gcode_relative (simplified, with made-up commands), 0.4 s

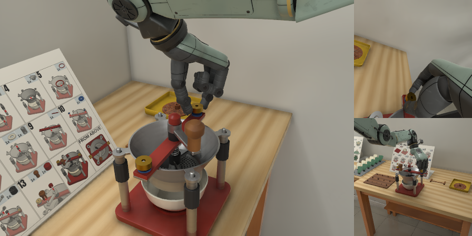R 705 -26 189, 0 0 -100, -38 -92 0, 10, tips 20 35 149, 22 75 150, 8 54 76, -14 52 67. Base. Camera 387 444 482, 54 -68 -50, -79 -61 -2

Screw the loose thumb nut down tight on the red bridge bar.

G91 G1 X0.3 Y-0.1 Z0.2 A0.2 B-0.1 C2.7 S11.3
M100 (thumb) -0.1 -17.5 4.4
M100 (index) -0.9 14.6 4.7
